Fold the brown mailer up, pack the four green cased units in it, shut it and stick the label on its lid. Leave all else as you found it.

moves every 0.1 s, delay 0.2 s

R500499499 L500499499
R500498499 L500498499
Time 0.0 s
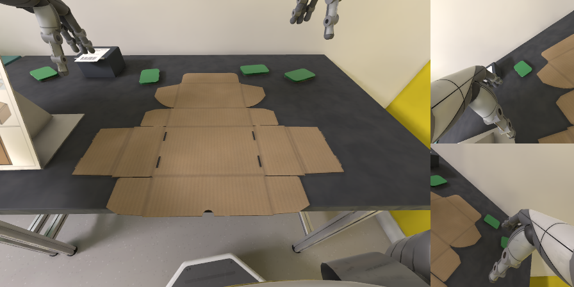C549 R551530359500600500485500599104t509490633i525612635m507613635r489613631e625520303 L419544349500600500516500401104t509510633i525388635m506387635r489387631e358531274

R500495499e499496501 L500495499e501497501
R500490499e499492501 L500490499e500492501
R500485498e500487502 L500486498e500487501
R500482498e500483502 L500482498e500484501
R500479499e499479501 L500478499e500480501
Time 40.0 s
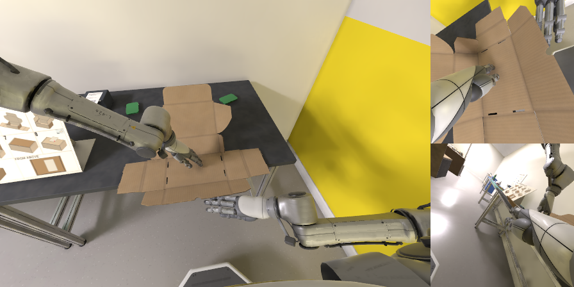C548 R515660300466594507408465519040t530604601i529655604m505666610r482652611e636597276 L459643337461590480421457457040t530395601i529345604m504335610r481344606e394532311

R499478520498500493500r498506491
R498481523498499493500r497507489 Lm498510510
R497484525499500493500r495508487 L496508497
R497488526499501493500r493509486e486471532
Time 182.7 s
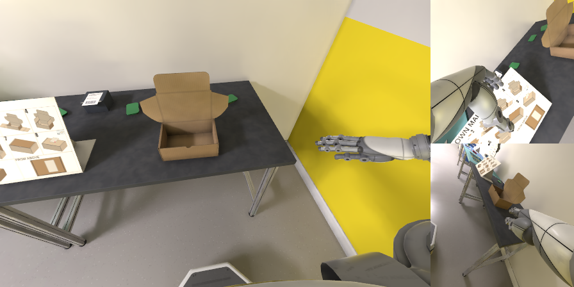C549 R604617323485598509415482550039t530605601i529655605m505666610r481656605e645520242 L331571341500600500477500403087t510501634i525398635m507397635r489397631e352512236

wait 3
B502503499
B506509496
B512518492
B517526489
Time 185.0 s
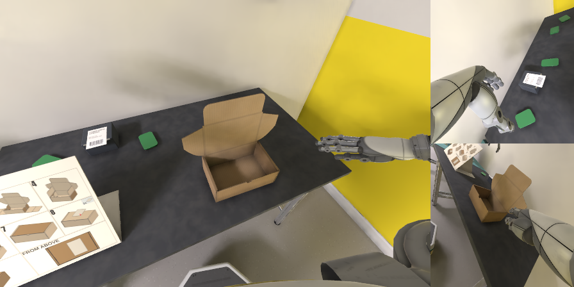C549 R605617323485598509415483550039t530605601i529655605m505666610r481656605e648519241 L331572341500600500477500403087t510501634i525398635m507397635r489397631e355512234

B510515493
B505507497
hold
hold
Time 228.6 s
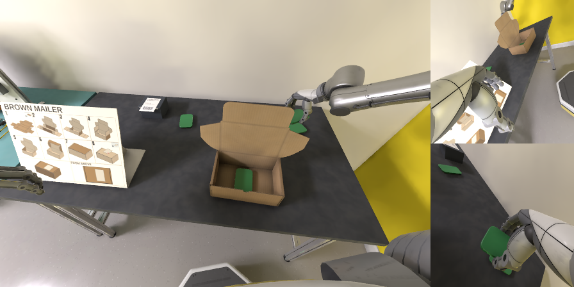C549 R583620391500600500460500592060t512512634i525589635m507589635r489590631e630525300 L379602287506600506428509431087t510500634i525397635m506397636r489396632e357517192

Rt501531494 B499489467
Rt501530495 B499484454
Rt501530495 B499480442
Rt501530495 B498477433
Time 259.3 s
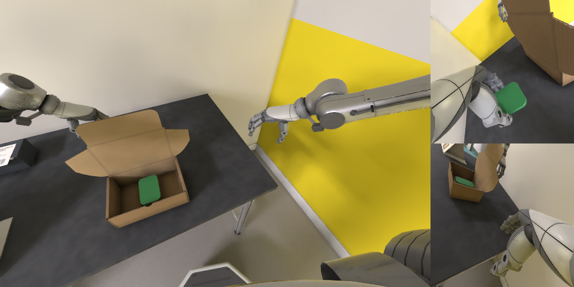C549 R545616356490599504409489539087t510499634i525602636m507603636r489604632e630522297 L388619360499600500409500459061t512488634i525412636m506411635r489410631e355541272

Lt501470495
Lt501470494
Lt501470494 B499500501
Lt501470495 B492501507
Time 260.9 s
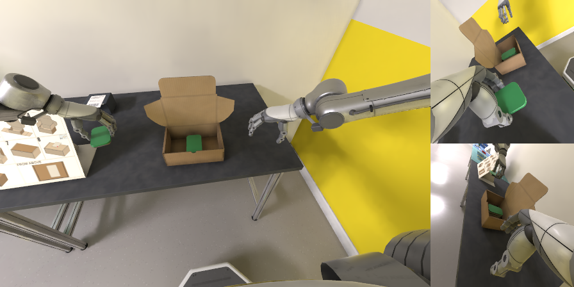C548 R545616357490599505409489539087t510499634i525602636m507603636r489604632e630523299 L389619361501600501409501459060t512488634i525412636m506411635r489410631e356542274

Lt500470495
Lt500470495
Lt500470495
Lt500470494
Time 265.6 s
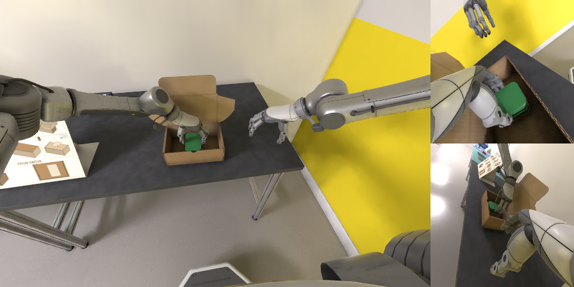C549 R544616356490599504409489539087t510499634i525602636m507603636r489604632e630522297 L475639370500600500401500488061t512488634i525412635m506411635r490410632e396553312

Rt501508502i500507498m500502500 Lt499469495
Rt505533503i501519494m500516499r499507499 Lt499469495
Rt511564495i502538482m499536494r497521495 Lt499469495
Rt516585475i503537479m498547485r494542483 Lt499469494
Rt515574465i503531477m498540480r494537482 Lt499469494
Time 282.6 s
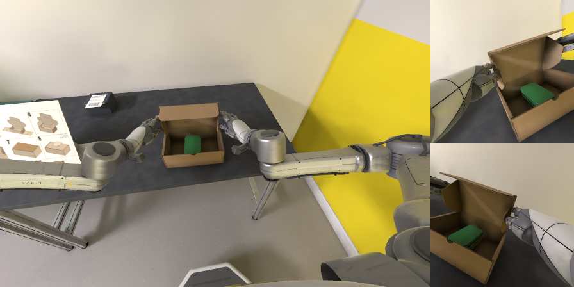C549 R507627360457587526481464591042t531605601i526660598m504666610r481657605e620586309 L446627354536587535503536407041t530395601i525339597m505338615r481344605e357556277

R497522487502495497500i519488511 L507522488502505503500i520510510e502516501
R497523489502495497500i519488511 L507522490502506503500i519512513
R496521491501495496500i518487513 L507520493i518514515
R496518493i516484516 L506517494499506504500i517516517
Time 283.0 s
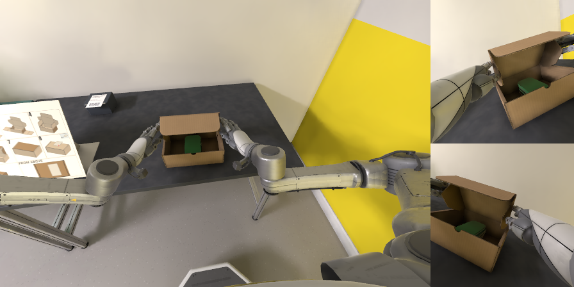C548 R507633356456584531483458589043t531605601i529662595m504666610r481657605e620595303 L447633349536584541504542409042t530395601i530336592m505338615r481344605e356566275

Ri515484517 L506510497i516518519
R496505497499494495500i515483517 Li516519520
R498501498i515485515e500486511 L504501498497506506500i515521519
R502500498499494494500i516483515 L500500497497506507500i516519517
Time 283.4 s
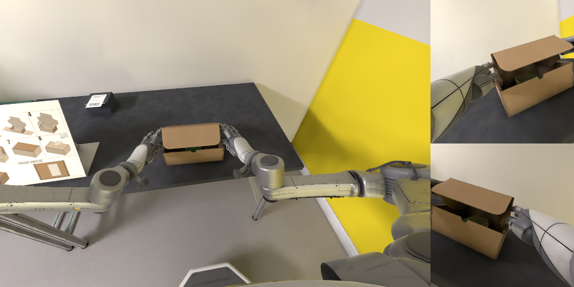C549 R507638354455583533484456588041t531605601i529658600m504666610r481657605e620601299 L447638348537583542504544410040t530395601i529340598m505338615r481344605e356572272

R508498498499494492500i516484513 L494499496497506508500
R514496498499495491500i515487510 L487497495497506508500i515514511e495476498
R518495499499495491500i512489508 L484495495497505508500i513510506e493474495
R521493500499495491500i510492505 L481492495497505508500i507506503
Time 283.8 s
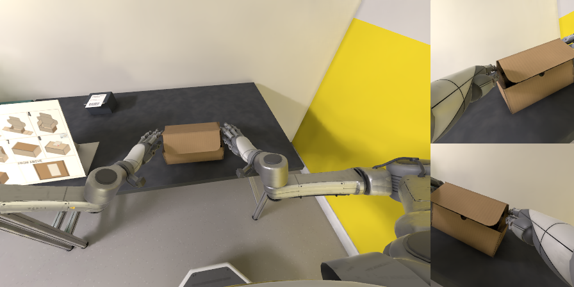C549 R512637354459585531480458589035t531605601i536646613m504666610r481657605e624595299 L443637346534585540500542409033t530395601i537354613m505338615r481344605e355567270

R523488504499494490500i505497501 L478488498496506510500i501502500
R524483508498494489500i495507494 L475483504496507511500i495496497
R524477514498492487500i489513490 L473478509495508513500i489489493
R524474517498491485500i489512491 L473474512495509514500i489487490
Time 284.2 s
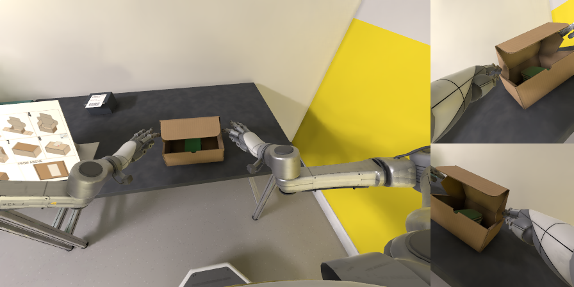C549 R520634355466590528471462588031t531605601i545639617m504666610r481657605e628586299 L435634346527590534491538408030t530395601i543360616m505338615r481344605e352559267

R524472518498490485500i492508493 L473472512495510514500e504449499
R523473516498491486500i494504496 L475473511495509513500i495496495e507451501
R515482510499494491500 L484481507497505509500i497498498
L494492502
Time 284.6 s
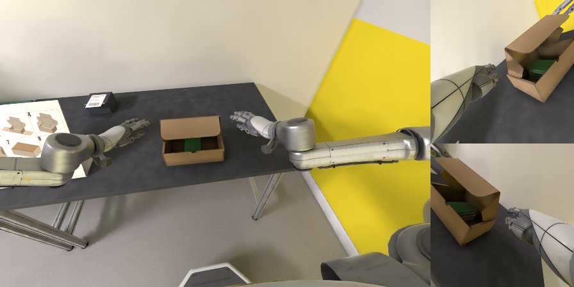C549 R530624362482596522452472583038t531605601i532653606m504666610r481657605e633564301 L423624350513596525472528408037t530395601i531346606m505338615r481344605e352541265

R501499500500500499500 L499499499
hold
R499499499
R499498495500499500500 L500499500500502501500
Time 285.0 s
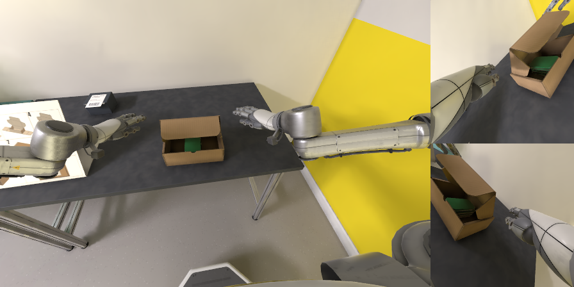C549 R533621364487597521448476582039t531605601i529655605m504666610r481657605e633555302 L420621351508597523468524408038t530395601i529345605m505338615r481344605e353533265

R497494481501491501500 L496497509497509504500
R494489465503482503500e512488482 L491494520494516506500
R493487458503478504500 L490490525493519508500
R491488458503478504500 L489489525492520508500
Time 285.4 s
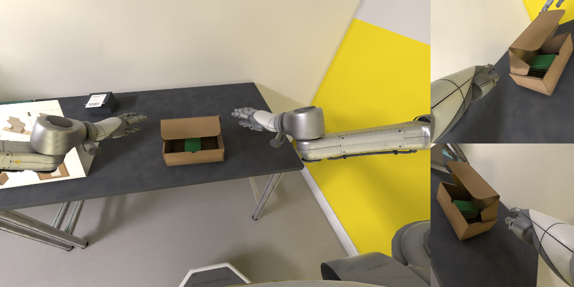C549 R532619359485597521441474577039t531605601i529655605m504666610r481657605e634554300 L419621354506598519459520411038t530395601i529345605m505338615r481344605e354531266

R486491462502481504500 L489490525492519508500
R479493467502483503500 L489491526493519509500
R471497474502487503500 L489491526493520509500e529491534
R464501480502490503500 L489491526493520508500e525502532
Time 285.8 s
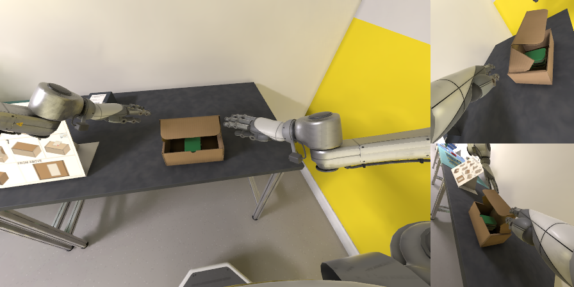C549 R526615343474595519423468555039t531605601i529655605m504666610r481657605e639550293 L413617365499600507433505425038t530395601i529345605m505338615r481344605e364519277

R457504487501494503500 L488492524492519508500e522512531
R451506492501497503500 L490492524492519509500e523518531
R447508495501499503500 L494493522493519508500e523522531
R450508497502500503500 L499494520493517507500e524525530
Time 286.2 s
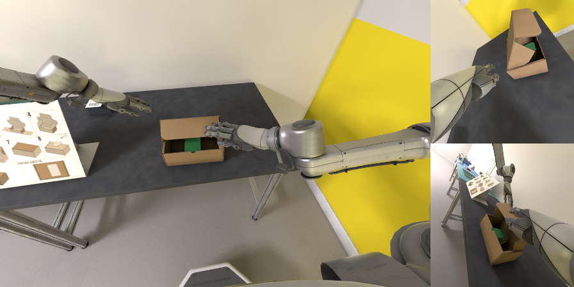C549 R510616335468593518418463544039t531605601i529655605m504666610r481657605e633558301 L408614375488599499415489449038t530395601i529345605m505338615r481344605e375518290

R464505497502500503500 L510496515495513506500e524522528
R481502497 L522498510496510505500e523519523
R494500497 L535500505498506503500e521513519
L545502501499503502500e522506516
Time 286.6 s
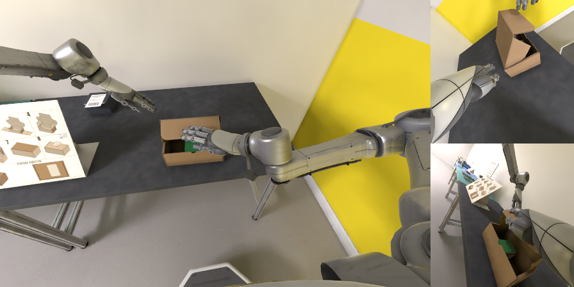C549 R492619334465592519419460543039t531605601i529655605m504666610r481657605e619572314 L410612383478597494407477471038t530395601i529345605m505338615r481344605e384526301

L549504499
L549505497
L544505496
L539506494
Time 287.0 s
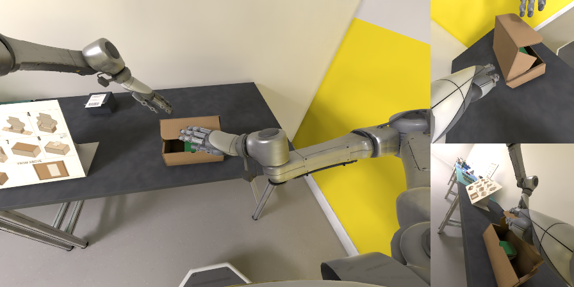C549 R491619334464591520420459543039t531605601i529655605m504666610r481657605e617573315 L427613384475596493407474475038t530395601i529345605m505338615r481344605e392528307

L534506493
L529506493
L518503495
hold
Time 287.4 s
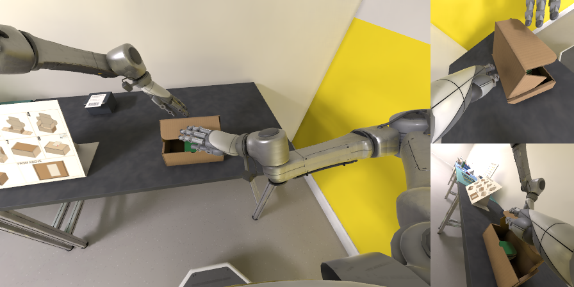C549 R491619334464591520420459543039t531605601i529655605m504666610r481657605e617573315 L444616382474596493407474475038t530395601i529345605m505338615r481344605e399527310

hold
hold
hold
hold
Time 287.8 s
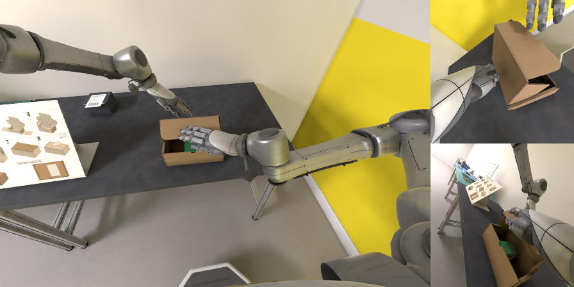C549 R491619334464591520420459543039t531605601i529655605m504666610r481657605e617573315 L447617382475597493407474475038t530395601i529345605m505338615r481344605e401527311

L499499499
hold
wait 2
R499507502 L499502497
R499514506 L499505495
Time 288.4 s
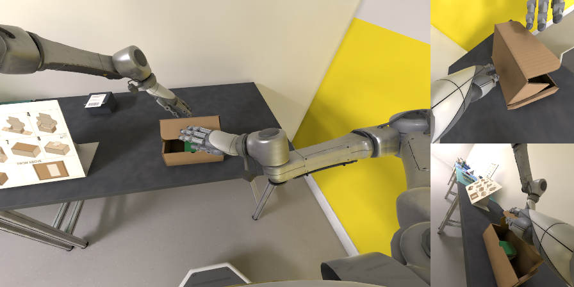C549 R491619334464591520420459543039t531605601i529655605m504666610r481657605e617573315 L447617382475597493407474475038t530395601i529345605m505338615r481344605e400527311

R499518507 L500506494
R499517507500499500500 L500504495
R499517507 L500502496
R498515509 L499501497
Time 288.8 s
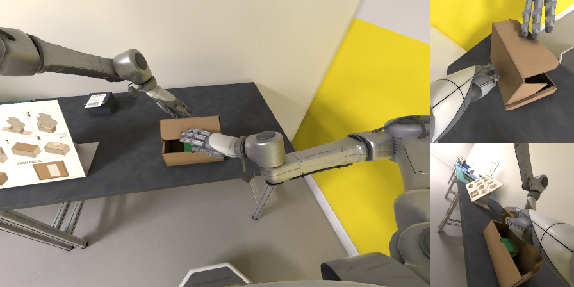C549 R491625337464591519419459543039t531605601i529655605m504666610r481657605e616577315 L447619380475597493407474475038t530395601i529345605m505338615r481344605e400527311

R498514511 L499501497
R498513512r501498502 L499501497
R498508508r500497503 L500500497
hold
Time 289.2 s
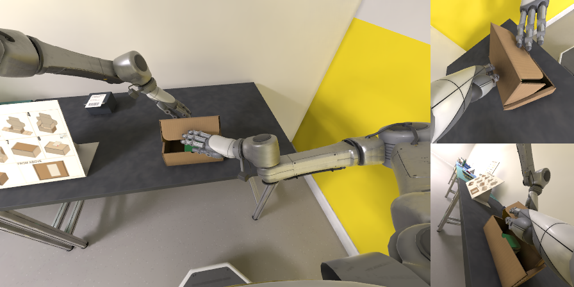C549 R490631341464591520419459542039t531605601i529655605m504666610r481658603e615582314 L446620380475597494407474475038t530395601i529345605m505338615r481344605e399527311

R500500499r498497504
Rr498497504
hold
R500503497499501498500r498497503e497496504 L500500496
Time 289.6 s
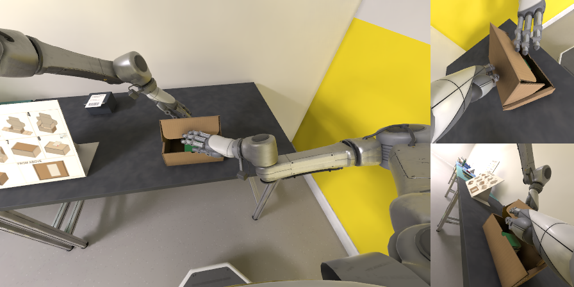C549 R490633343464591520419459542039t531605601i529655605m504666610r482657605e615583314 L447620379475597493407474475038t530395601i529345605m505338615r481344605e399527311

R501507494498501497500r497497503e497496504 L501501493
R501510493r497498502e497501502 L501501490i501500499
R501510493498500498500 L501500489
R501512494r497499501 L501500488i502500500
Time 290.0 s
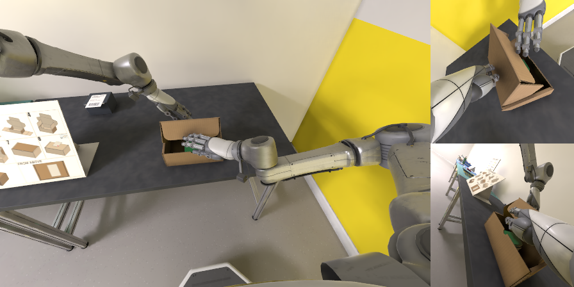C549 R491635341466592519419461543039t531605601i529655605m504666610r482656606e614583314 L447621378475597494407474475038t530395601i528345605m505338615r481344605e399527310

R500512494 L501500487i502501501
R500514495r497499501 L501500486
R500513495 L501501485
R500512495r497499500 L501502485i504501502
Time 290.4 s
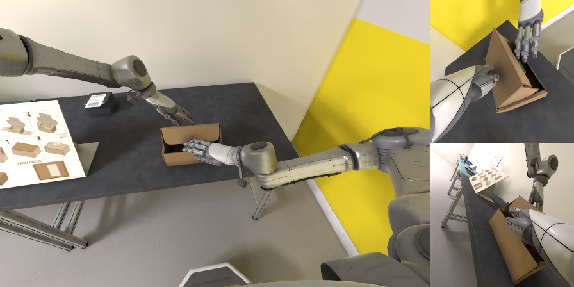C549 R491640339467593518418462543039t531605601i529655605m504666610r481656606e614586313 L447621373475597494407474474038t530395601i527344604m505338615r481344605e397525309

R500509494500501500500r498500500 L501503484i505502503
R501505494r498501499 L502503484i506502502
R501502493r498500500 L502504483i507502502
R501499493r498501498 L502507482i507502503m501496495
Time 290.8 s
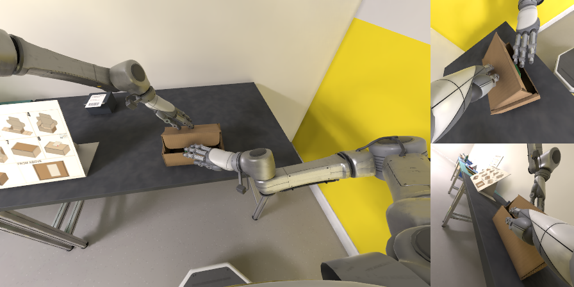C549 R491645337467593518418462543039t531605601i529655605m504666610r481655607e614591311 L448622368476597494407475474039t530395601i526344603m504337614r481344605e395522307

R501498491r497502498 L501510482m501496495
R503497486r497503497 L500512484i507503504m501497495
R505496482r497503496 L500514486i507505505m501498496
R509492486500501500500r497503496 L501516487i506506506m502498495
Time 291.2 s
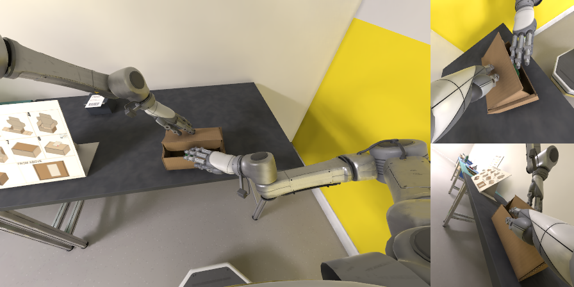C549 R492645334467593518418462544039t531605601i529655605m504666610r481654608e615592310 L449624362477597494407476473040t530395601i528343602m504335611r481344605e392521305

R514489495500502500500r498504495 L501517488i506506505m504498496
R520483510500503501500r500502498e517479495 L500517490i506506506m505499497
R527478524501505502500e519471494 L499517492i506506507m505502500
R532473535501507502500r495506494e522467491 L499513493i505510511m505505504
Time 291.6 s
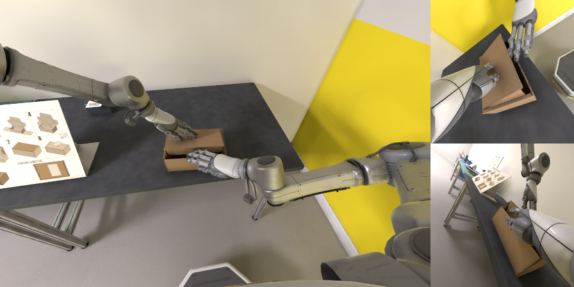C549 R496642330468593518419463545039t531605601i529655605m504666610r484653609e619591307 L450628359479598495406479472042t531394599i529341598m502331604r481344605e390523305

R534470541501509502500m496502497r487509491 L498509493t499505507i507513515m507505506
R534468542501510503500m494505495r484511490 L496498493t498506508i508515518m508506508
R533468543501511503500m491506494r482513486 L494487494t497510513i509516521m509505508
R531468541501510503500m490509491r485516482 L488483495498505506500t498507509i510517521m510505508
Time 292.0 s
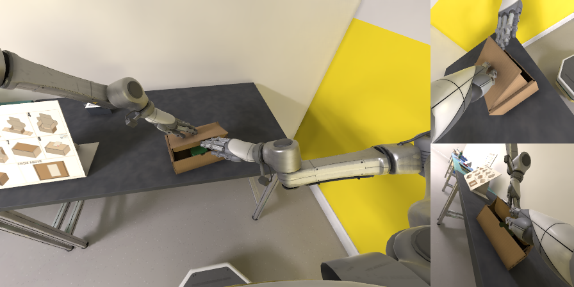C549 R509633342468592521421462548035t531605601i529655605m515657618r492646615e627577304 L450627360482598495407481468039t532389592i522337592m497330602r481344605e388524304

R531469540501510503500m489508491r490512484 L480484495499501504500t499502503i511518521m511504506
R530473535500508503500m491508491r501501499 L468488496502496499500t500499499i512513512m506502503
R527476530501507502500m499502498r506497505 L458491495504491495500i503499499m499499500
R516484517m501499501 L451494492504487492500i497492492m496498499
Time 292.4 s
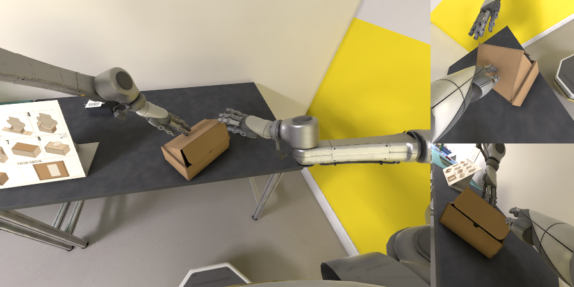C549 R523621359468591526428459556039t531605601i529655605m504665610r473662597e634565298 L444620359482598494408481467037t530397604i532354613m508336610r481344605e385519300

R505493505m503498502r503501499 L450495492505486490500i493491491
L450496493505485489500i495494494
Rm501500500r501500499 L453497493504486490500
L470498495503491494500
